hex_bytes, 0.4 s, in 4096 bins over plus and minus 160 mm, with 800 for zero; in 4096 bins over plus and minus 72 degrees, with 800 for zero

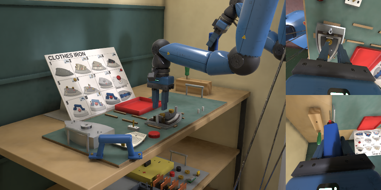R 340 138 1528, -45 86 22, -44 0 -90, 46. L 69 349 1148, -1 100 -1, -81 0 59, 30. Base. Camera 427, 0 26 97, 100 -1 0

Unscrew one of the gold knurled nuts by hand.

8008008008008008009D954D751828800800800ADC800800800
